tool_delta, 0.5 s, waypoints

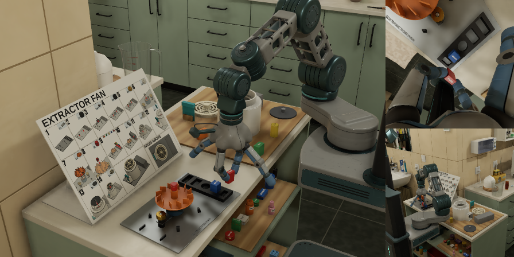R 91 718 1079, 1 100 0, 58 -1 81, 22, tips 0 -20 157, 123 0 138, 0 21 159, -123 0 138. Base. Camera 797, -1 47 88, 100 1 0

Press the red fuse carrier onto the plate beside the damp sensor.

R501494508498501498485t500503499i502500498m500495498r498500498 B500500500
